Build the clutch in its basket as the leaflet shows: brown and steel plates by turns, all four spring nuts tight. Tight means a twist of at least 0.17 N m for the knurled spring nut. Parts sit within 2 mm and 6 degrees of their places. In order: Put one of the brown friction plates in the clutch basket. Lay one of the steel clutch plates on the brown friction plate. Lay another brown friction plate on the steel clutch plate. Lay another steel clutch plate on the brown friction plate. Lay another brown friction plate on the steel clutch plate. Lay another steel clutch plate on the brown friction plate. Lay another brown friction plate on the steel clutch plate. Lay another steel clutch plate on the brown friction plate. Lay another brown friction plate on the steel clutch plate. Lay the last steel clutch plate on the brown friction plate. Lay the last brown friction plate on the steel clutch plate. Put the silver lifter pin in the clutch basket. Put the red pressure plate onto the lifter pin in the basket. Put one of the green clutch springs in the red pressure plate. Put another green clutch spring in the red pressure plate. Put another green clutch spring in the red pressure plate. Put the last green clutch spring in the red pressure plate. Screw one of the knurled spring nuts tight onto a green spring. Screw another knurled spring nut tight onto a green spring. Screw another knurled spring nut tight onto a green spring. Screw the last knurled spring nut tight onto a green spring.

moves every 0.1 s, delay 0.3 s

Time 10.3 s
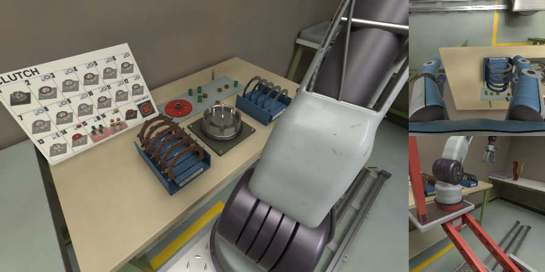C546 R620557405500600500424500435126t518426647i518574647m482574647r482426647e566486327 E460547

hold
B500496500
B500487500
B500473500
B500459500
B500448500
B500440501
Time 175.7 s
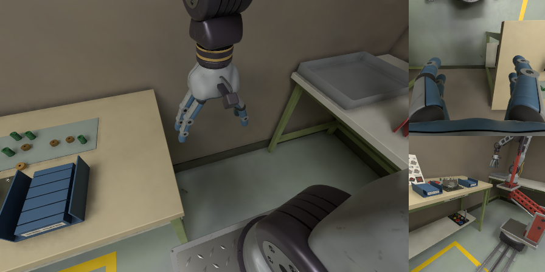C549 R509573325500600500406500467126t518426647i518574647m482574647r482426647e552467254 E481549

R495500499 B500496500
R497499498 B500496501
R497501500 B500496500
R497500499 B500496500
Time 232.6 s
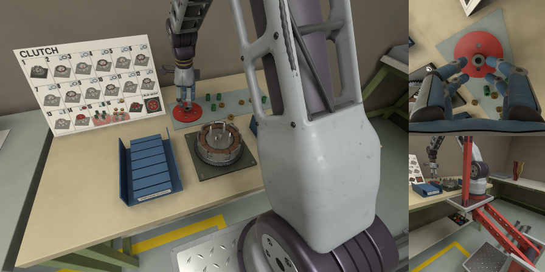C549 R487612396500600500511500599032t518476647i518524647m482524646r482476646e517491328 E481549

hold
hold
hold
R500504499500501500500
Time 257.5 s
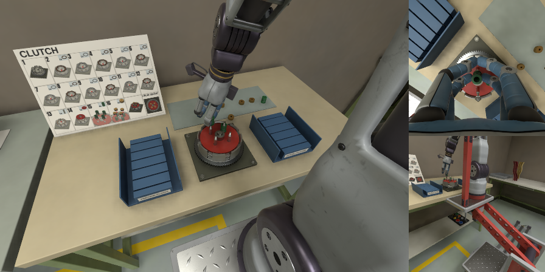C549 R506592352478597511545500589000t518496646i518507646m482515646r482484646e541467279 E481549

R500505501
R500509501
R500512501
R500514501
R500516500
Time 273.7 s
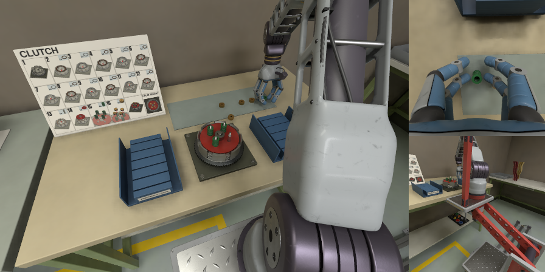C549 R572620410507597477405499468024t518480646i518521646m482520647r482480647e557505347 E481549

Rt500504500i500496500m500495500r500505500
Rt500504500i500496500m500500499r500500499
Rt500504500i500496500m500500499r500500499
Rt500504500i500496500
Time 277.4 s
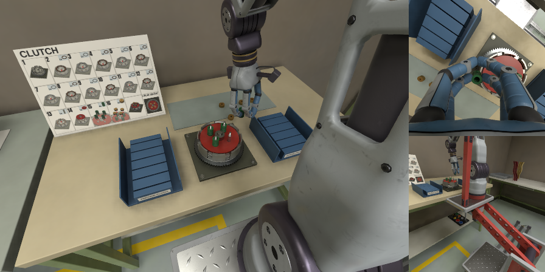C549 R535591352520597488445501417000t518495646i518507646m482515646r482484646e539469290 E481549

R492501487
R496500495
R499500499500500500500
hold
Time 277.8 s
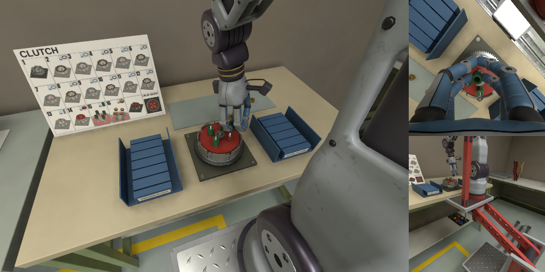C549 R529592342522597489455500411000t518495646i518507646m482515646r482484646e539467283 E481549

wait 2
R501501500
R502504500
R502508500499500500500
R501512501
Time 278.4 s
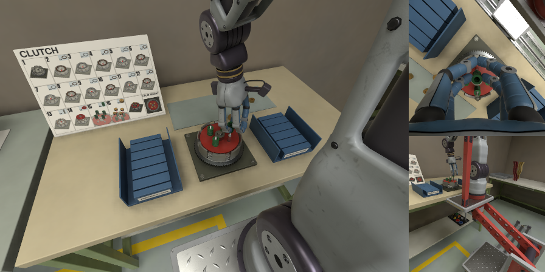C549 R528592341522597490455500411000t518495646i518507646m482515646r482484646e539467282 E481549

R500515500
R500516499
R500516499
R500515500
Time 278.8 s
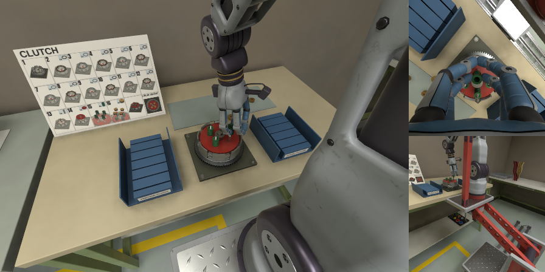C549 R529595342522597489455500411000t518495646i518507646m482515646r482484646e538468286 E481549

R500513500
R500509501i500489495
R500505501t500501498i500495497m500492497r500508497
Rt500491500i500506499m500501499r500500499
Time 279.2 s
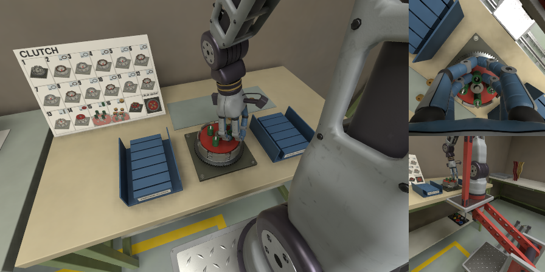C549 R529602341522597488455499411000t518495646i518507646m482515646r482484646e536469291 E481549

Rt500484501i500514501m500506501r500495501
Rt500485502i500515502m500507501r500494501
Rt500490501m500506501r500494501
Rm500503500r500497500
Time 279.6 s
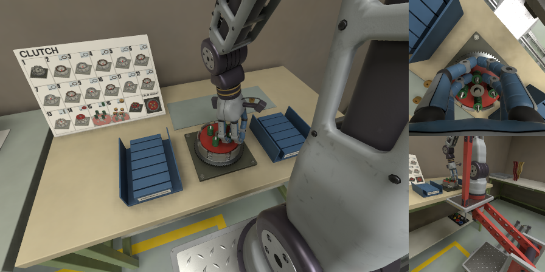C549 R529604341522597489455500411001t518491645i518508645m482516646r482483646e535470292 E481549

Ri500502500
hold
hold
R500493500
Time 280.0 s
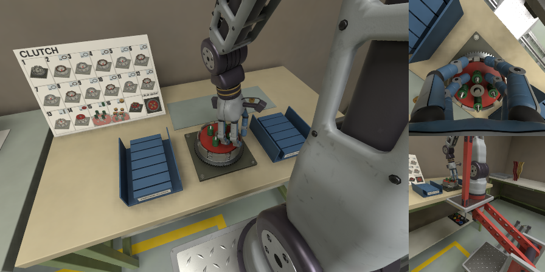C549 R529604341522597489455500411028t518478647i518521647m482522647r482478647e535470292 E481549

R500486501t500499500i500502500m500501500r500499500
R500480507501500502500t500497500i500503500m500503500r500497500
R499479517502500503500i500503500
R498484530503500506500
R497492543504500508500
R496498552505500510500
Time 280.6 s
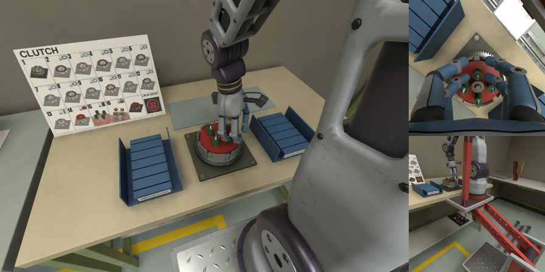C549 R529598343520597490455500411032t518476647i518523647m482524647r482476647e538468288 E481549

R495500555506500511500
R495503555506501511500
R495505552506501511500
R494511548506500510500
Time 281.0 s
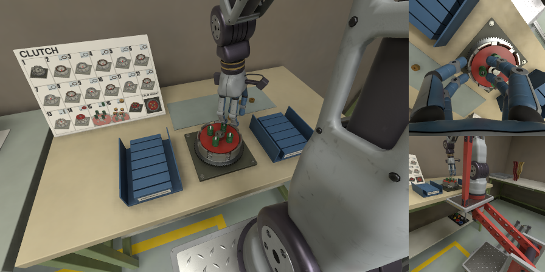C549 R527595361509599495455499411034t518475647i518525647m482525647r482475647e538471296 E481549

R494517545506500509500
R495524544505500507500
R496527543504500507500
R496528542504500507500
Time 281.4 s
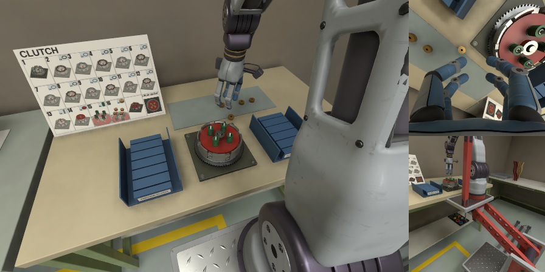C549 R524598382494600502455499411034t518475647i518525647m482525647r482475647e539476310 E481549

R496527539504501507500
R495522532503501505500
R497516523503501504500
R498508513502500502500
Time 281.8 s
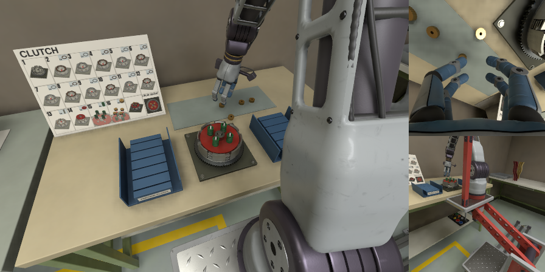C549 R522607397486599507455499411034t518475647i518525647m482525647r482475647e539483322 E481549

R499503506
R498501502
hold
hold
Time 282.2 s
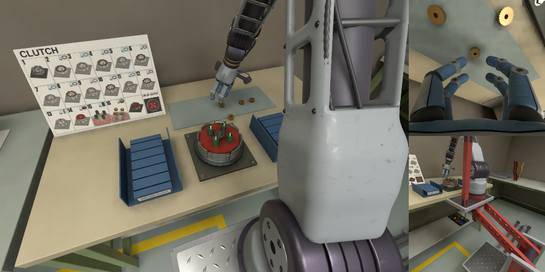C549 R521614407480598510454500411034t518475647i518525647m482525647r482475647e539489331 E481549

R500500500
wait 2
R500504500
R500509501
R500514501
R500516501
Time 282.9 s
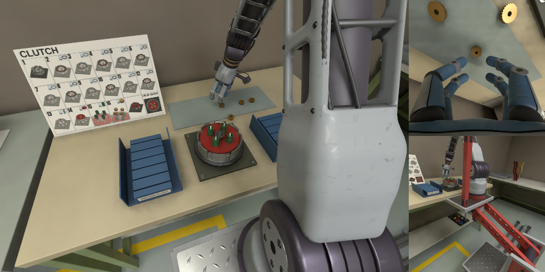C549 R520614408480597510454500411034t518475647i518525647m482525647r482475647e539490332 E481549

R500516500
R500513500
hold
R500502500
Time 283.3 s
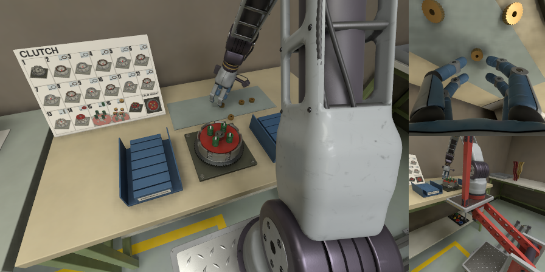C549 R520620408480598510454500411034t518475647i518525647m482525647r482475647e539493335 E481549

R500500500
Rt500504500i500496500m500496500r500503500
Rt500507500i500492500m500493500r500507500
Rt500510500i500494500m500490500r500510500
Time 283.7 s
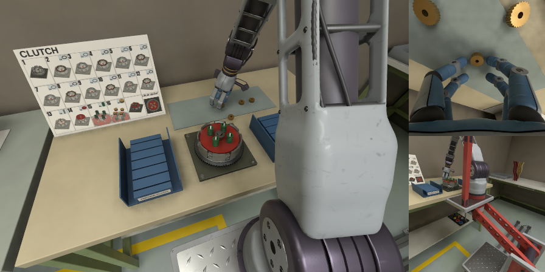C549 R520622408480597510454500411034t518475647i518525647m482525647r482475647e539493336 E481549

Rt500505500i500494500m500495500r500505500
Rt500501500i500500499m500495500r500505500
Rt500504498i500492497m500495498r500504498
Rt500511496i500483494m500487495r500513495
Rt500517493i500476490m500481491r500520491
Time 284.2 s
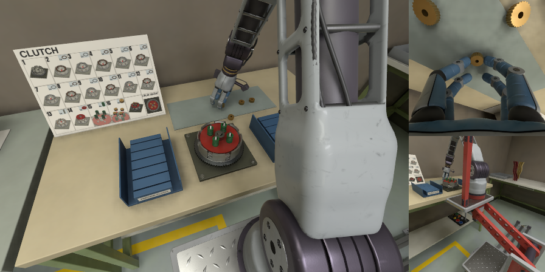C549 R520622408480597510454500411022t518482647i518520647m482517647r482483647e539493336 E481549

Rt500517493i500476490m500483492r500518492
Rt500518492i500475489m500488494
Rt500518493i500475490
hold
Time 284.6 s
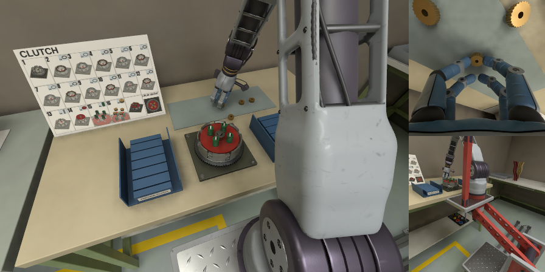C549 R520622408480597510454500411019t518483647i518518646m482506642r482494642e539493336 E481549

Rm500489495
R500499500
R500494499
R499487498
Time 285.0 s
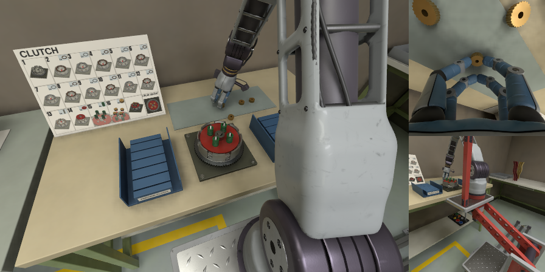C549 R520622408480597510454500411019t518484646i518518647m482506642r482495642e539493336 E481549

R497478491500499501500
R495470483500497500500
R493463473500496500500
R492461467500495500500
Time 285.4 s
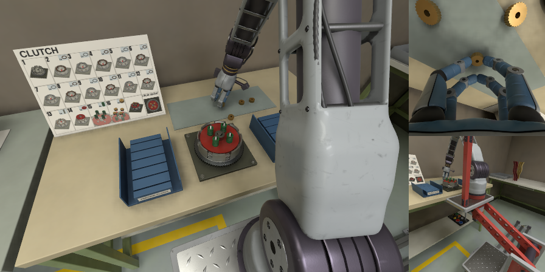C549 R520620408480597510454500411019t518484647i518518647m482506642r482494642e539492335 E481549

R491461462500495500500
R490464460500495500500
R488471455499494500500
R487479452499493500500
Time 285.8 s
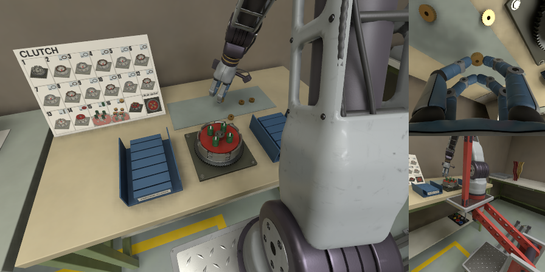C549 R517604397479597510459500409019t518484647i518518647m482506642r482494642e539480317 E481549

R486488448499493500500
R486495446499493500500
R487500447499493500500
R488502452500493500500
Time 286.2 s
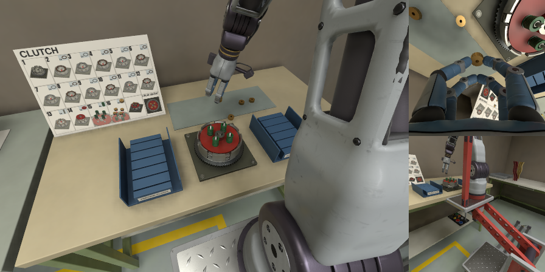C549 R513594381479597508466501406019t518484647i518518647m482506642r482494642e539473303 E481549

R491502461500495500500
R493502472499496500500
R496501484
R498500494
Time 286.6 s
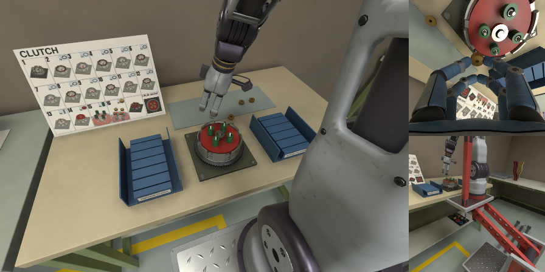C549 R508593357478597506476501403018t518484647i518518647m482506642r482494642e539468286 E481549

R499499499t500516493i500475489r500510495
hold
hold
hold
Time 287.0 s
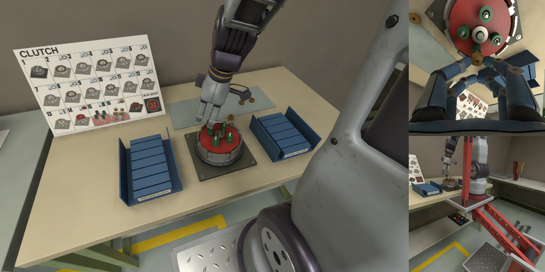C549 R506594352478597505479500402018t518484647i518518647m482506642r482494642e540467283 E481549

R500503501
R499505501
R499506501
R499505500501499501500
R500506500
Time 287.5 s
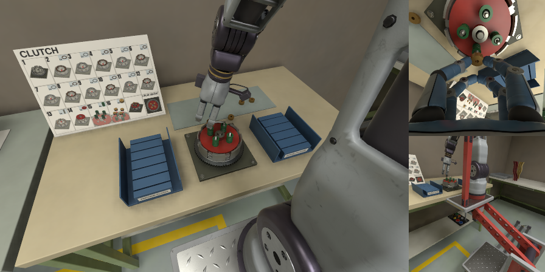C549 R506595352478597504479500402019t518484647i518518647m482506642r482494642e539468284 E481549

R501506500500500500500
R501507500
R500506500
hold
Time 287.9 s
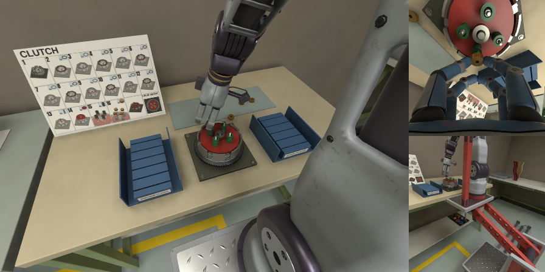C549 R506597352478597505479500402018t518484646i518518647m482506642r482494642e539468286 E481549

hold
hold
hold
R500500501500514500500t500517493i500474488m500488494r500512494
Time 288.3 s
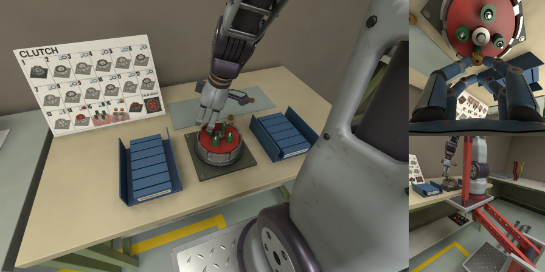C549 R506598352478597505479500402018t518484646i518518647m482506642r482494642e538468287 E481549

R501501502500529500500
R502500503500539500500
R502501503500542500500
R502501503500543500500
R503500502500542500500
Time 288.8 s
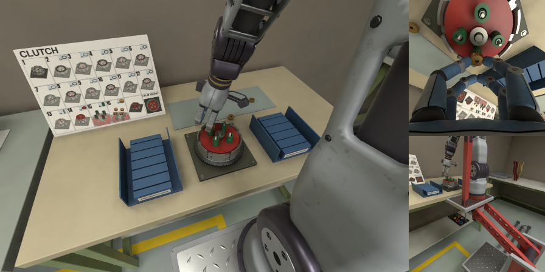C549 R506598353480597510456500410018t518484647i518518646m482506642r482495642e539468285 E481549

R503500502500541500500
R504500501500540500500i500476489
R504500501500540500500
R504500500500541500500i500476490m500489495r500511495
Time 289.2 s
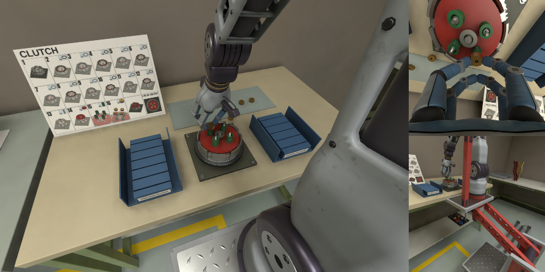C549 R508598354487597519418500443018t518483647i518517646m482506642r482495642e538467283 E481549

R504501500500542500500
R505500499500545500500
R505500498500548500500
R505500497500552500500t500517493i500477490m500490495r500510495
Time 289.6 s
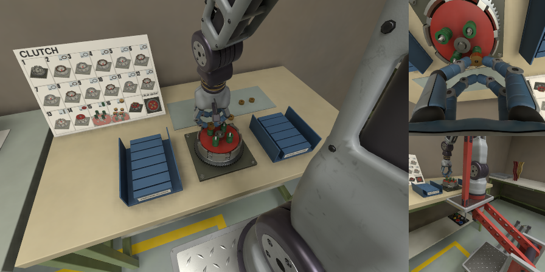C549 R510598355501597523400500502018t518483647i518517646m482506642r482494642e536468283 E481549

R504500496500557500500
R503500495501562500500t500516493i500478490r500509495
R502500493501564500500
R501501493500564500500
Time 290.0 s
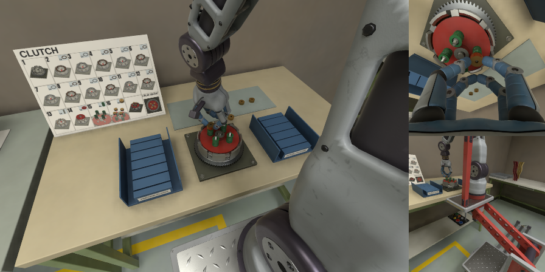C549 R513598354515597517423501564018t518483647i518517647m482506643r482494642e534469287 E481549

R499500493500564500500
R498500493500564500500
R497500493500564500500t501518493i500476490m500489495r500511495
R495500494500564500500
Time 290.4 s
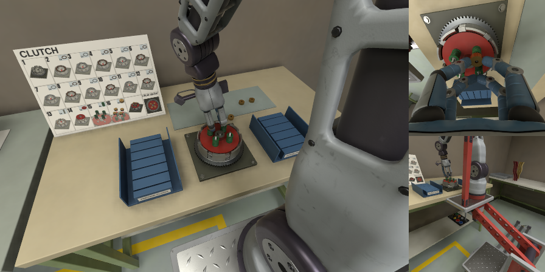C549 R514598351523597500499500600018t518483647i518517646m482506643r482494642e531470293 E481549

R494500495500564500500
R493501496500564500500
R493501499500563501500t500515494i500477491m500491496r500509496
R493500500500563501500t500514494i500479491m500492496r500508496
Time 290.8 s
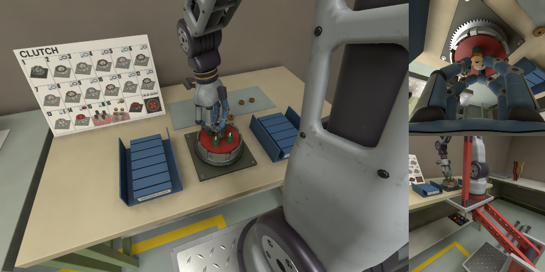C549 R513598348515597483577500564018t518484647i518518647m482505643r482494642e531471297 E481549

R493500502500563500500t500513495i500480492m500493497r500507497
R493500503499563500500m500494497r500506497
R494500504500563500500t501512495i500481493
R496500505500560500500t500508497i500487496m500496498r500504498
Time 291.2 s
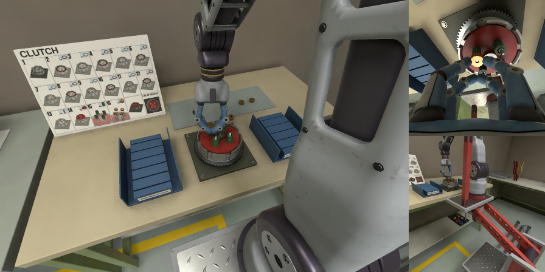C549 R509598347495597478598501481018t518484647i518518647m482506643r482494643e535471296 E481549

R497500505500551500500t500502499i500497499m500499499r500501499
R499500504500534500500t499500500i500501500m500501500r500499500
R500498500500504500500
R502497498500474500500t500499500i500501500m500501500r500499500
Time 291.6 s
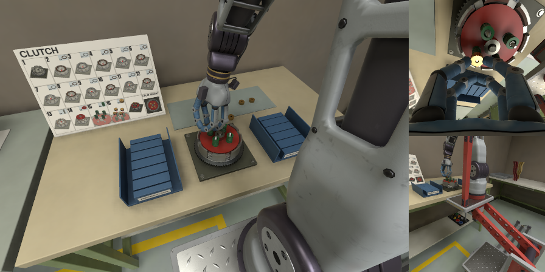C549 R507598349480597489550500414019t518483647i518518647m482506643r482494643e537469292 E481549

R503496496500452500500i500501500m500501500r500499500
R505497495500442500500t501497499i500504499m500503500r500497500
R506498496500438500500m500503500r500497500
R507500497500437500500i500502500m500507502r500493502
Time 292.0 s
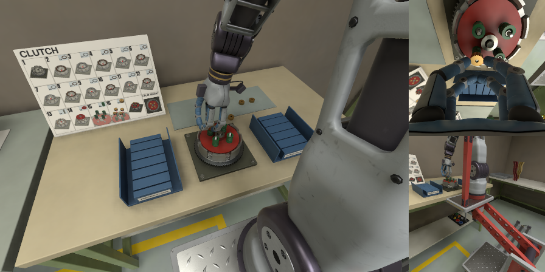C549 R507598349480597490547500412022t517482647i518520647m482507643r482492643e537469292 E481549

R506501499500436500500i500499500m500508502r500492502
R507500500500437500500m500508503r500492503
R507500502500437500500i500498500m500506502r500494502
R506500503500437500500m500504501
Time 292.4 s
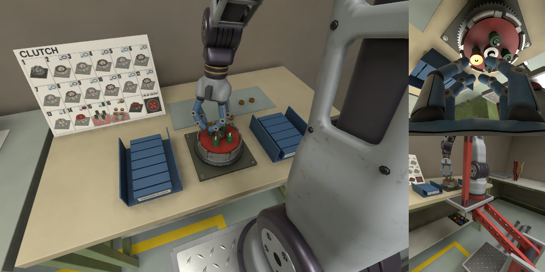C549 R510597347497597478599500487028t518479646i518523647m482512644r482488644e534471296 E481549

R505500504500437499500m500503501r500498501
R504499504500437499500
R502500506500437500500r500499500
R501500507500437500500
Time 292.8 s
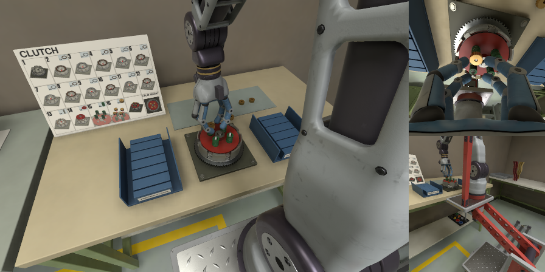C549 R513597348515597483573501568026t518479646i518521647m482519646r482481646e531471295 E481549

R500500507500437500500
R499500507500437500500
R497500507500437500500
R495500506500439500500
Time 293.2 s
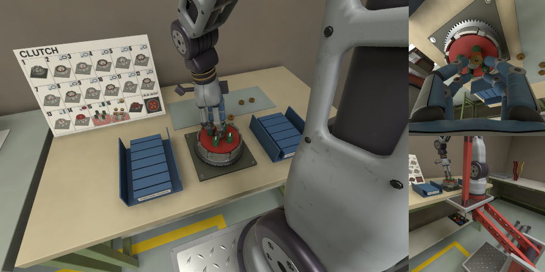C549 R514597351523597501494500600026t518479646i518521647m482520647r482480646e532470290 E481549

R495499504500443500500
R495500503500447500500
R495500502500452500500
R495500501500456500500
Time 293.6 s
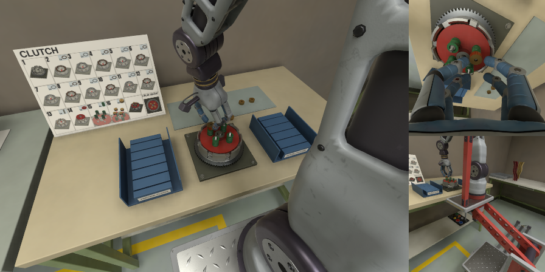C549 R512597354514597518420500560026t518479646i518521647m482520647r482480646e535468284 E481549

R495499500500459500500
R495500500500460500500
R495500500500460501500
R496500498500460500500
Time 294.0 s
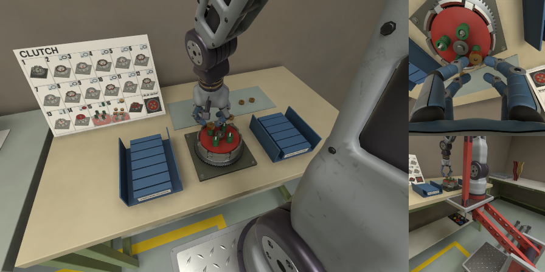C549 R510597355500597523400500499026t518479646i518521647m482520647r482480646e538467281 E481549

R496500498500459500500
R496502497500458500500
R497502497500458500500
R498502496500459500500t500503500i500497500m500496500r500502500
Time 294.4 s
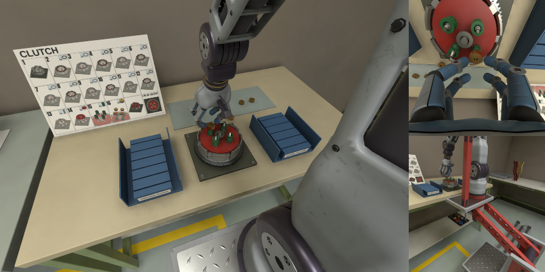C549 R508597355489597520412500453026t518479646i518521647m482520647r482480646e539467281 E481549

R498502496500460500500t500504500i500495500m500495500r500504500
R499503496500467500500t500504500i500495500m500494500r500504500
R499502498500482500500t500504500i500499500r500504500
Rt500505498i500491497m500492497r500507498
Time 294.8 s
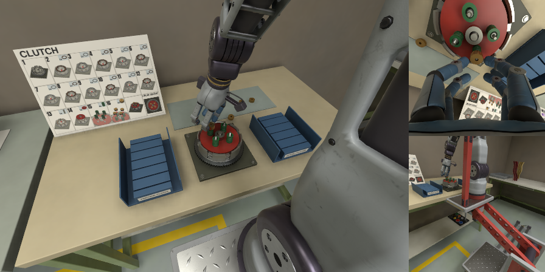C549 R506598353480597510457500409024t518480646i518520647m482519647r482480646e539468285 E481549

R500500500t500518492i500471486m500474487r500525488
Rt500529484i500457473m500462474r500538476
R500500500500501500500t500528485i500459475m500470480r500530480
R501500501500513500500t500527486i500460477m500474484r500526484
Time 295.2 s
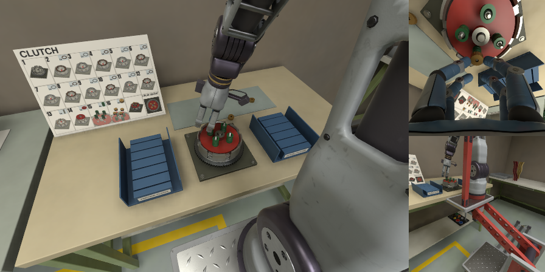C549 R506598352478597505479500402021t518482647i518519647m482514646r482485646e538468287 E481549

R502500503500527500500t500526487i500462478m500476485r500525485
R502500503500537500500t500525488i500462479m500476486r500524486
R503501503500541500500t500524488i500463480m500477486r500523486
R503501503500542500500t500522489i500465481m500479487r500522487
